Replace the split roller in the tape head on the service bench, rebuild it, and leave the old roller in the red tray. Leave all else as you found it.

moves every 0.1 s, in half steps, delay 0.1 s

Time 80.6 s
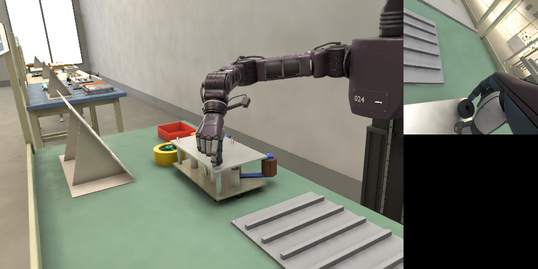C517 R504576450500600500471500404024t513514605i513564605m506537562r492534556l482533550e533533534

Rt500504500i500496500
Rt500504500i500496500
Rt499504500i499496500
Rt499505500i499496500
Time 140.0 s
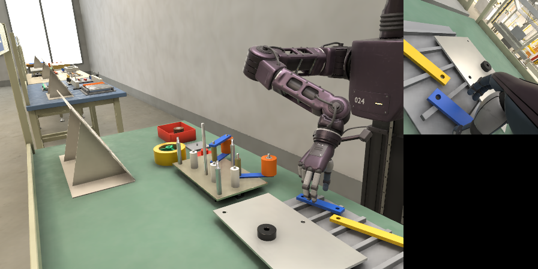C517 R564596430500600500428500431048t513510604i520573605m505569605r492534555l482533550e540525494

R502528499t500507499i500495500m500497499r500500499
Rt500503500i500498500m500498500r499500500
R502504499t501509499i500495500m500495499r500500499l501500499
Rt500497500i501500500m500501500r500500501l501500501
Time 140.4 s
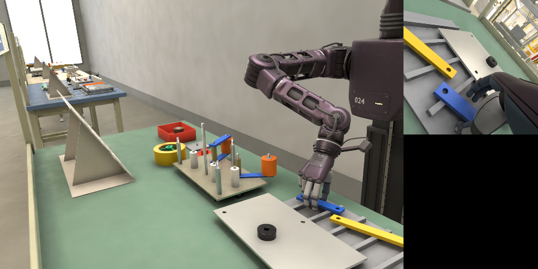C517 R564601430500600500427500431041t513514604i520568605m505567605r491534555l482533550e540528494

hold
Ri500501500m500502501l500500501
Rt500504501i500495501m500496501
Ri500495500
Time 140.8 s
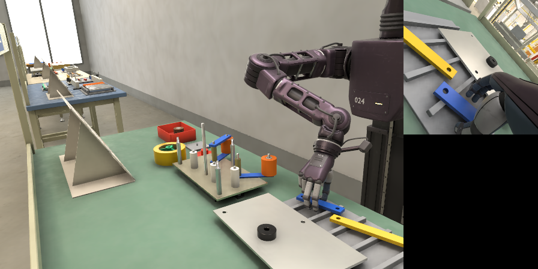C517 R564601430500600500427500431043t512511604i520567605m505567605r492534556l482533550e540528494

Rt500505500i500495500m500495500
Rt500505500i500494500m500495500
Rt500505500m500495500
Rt500504500i500495500m500495500
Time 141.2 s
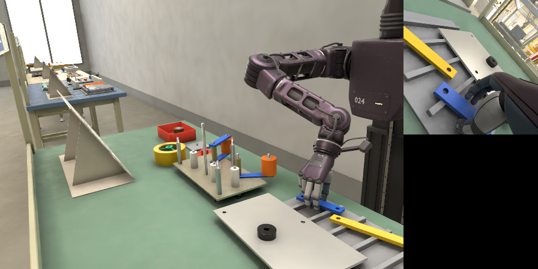C517 R564601430500600500427500431029t513518605i520560606m505561605r492534556l482533550e540528494

Rt500505500i500494500m500495500
Rt500505500i500494500m500495500
Rt500500499i500496500m500495500
Rt500505499i499497499m500498499
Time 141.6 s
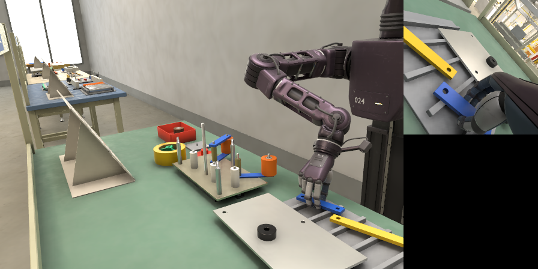C517 R564601430500600500427500431021t513521605i520555606m505556606r492534556l482533550e540528494

Rt501514496i499493498m500495498r500500498l500500498
Rt502523493i498491497m500493496
R503494501t503524492i498489496m500491496r500500497l501500498e500490500
R503482501t503524492i498488496m500490496l501501498e499480503
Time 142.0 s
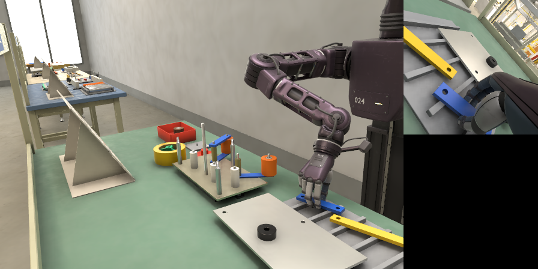C517 R564601430500600500427500431019t513523604i520554606m505555605r492534554l482533549e540527494

R498468505500494500500r500500498e496468512
R490456513500484500500r500500498l500500498
R475452531500476500500r500500498l500500498
R455454556500470500500
